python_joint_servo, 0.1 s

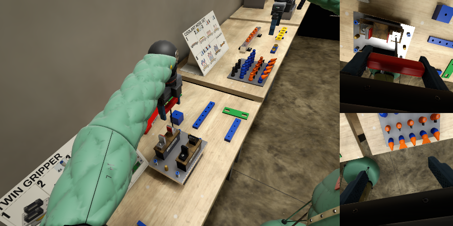R joints 28 99 0 107 -73 114 -161, 512 -671 319, 0 0 -100, 0 -100 0, 110. L joints 123 28 -104 103 -62 86 70, 697 4 260, 0 0 -100, 0 -100 0, 83. Torso joints 481. Base. Camera 376 408 738, 45 -56 -70, -83 -54 -11
right.servo_j([0.489, 1.719, -0.001, 1.872, -1.282, 1.989, -2.817])
right.gripper.move(0.110)
left.servo_j([2.142, 0.493, -1.819, 1.801, -1.082, 1.499, 1.224])
left.gripper.move(0.083)
torso.move(0.481)
base.move(0.000, 0.000, 0.000)

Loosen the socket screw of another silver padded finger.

right.servo_j([0.480, 1.722, 0.005, 1.870, -1.281, 1.986, -2.818])
left.servo_j([2.137, 0.494, -1.822, 1.803, -1.086, 1.494, 1.224])
left.gripper.move(0.060)
